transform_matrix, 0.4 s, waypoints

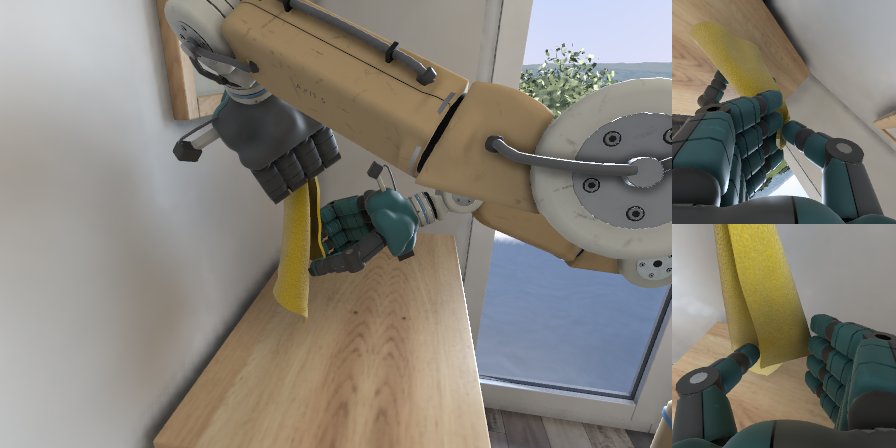R 662 -146 1107, 88 27 -40, 30 -96 0, 63, tips 0 -46 180, 43 43 184, 14 43 184, -14 43 184, -43 43 184. L 695 -84 1286, 5 -74 -67, 70 -45 56, 0, tips 0 11 177, 43 -12 183, 14 -12 183, -14 -12 183, -43 -12 183. Camera 506 472 1423, 19 -91 -38, -98 -20 0
right matrix: 0.381 0.296 0.876 0.662 0.113 -0.955 0.273 -0.146 0.917 -0.005 -0.398 1.107; gripper: 0.063; thumb: 0.000 -0.046 0.180; index: 0.043 0.043 0.184; middle: 0.014 0.043 0.184; ring: -0.014 0.043 0.184; little: -0.043 0.043 0.184
left matrix: 0.716 0.697 0.048 0.695 0.492 -0.454 -0.742 -0.084 -0.495 0.555 -0.668 1.286; gripper: 0.000; thumb: 0.000 0.011 0.177; index: 0.043 -0.012 0.183; middle: 0.014 -0.012 0.183; ring: -0.014 -0.012 0.183; little: -0.043 -0.012 0.183

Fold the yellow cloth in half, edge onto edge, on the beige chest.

right matrix: 0.381 0.294 0.877 0.663 0.113 -0.956 0.271 -0.149 0.918 -0.004 -0.398 1.107; gripper: 0.062; thumb: 0.000 -0.045 0.180
left matrix: 0.716 0.697 0.047 0.694 0.492 -0.455 -0.743 -0.084 -0.496 0.555 -0.668 1.286; thumb: 0.000 0.010 0.177; index: 0.043 -0.011 0.182; middle: 0.014 -0.011 0.182; ring: -0.014 -0.011 0.182; little: -0.043 -0.011 0.182
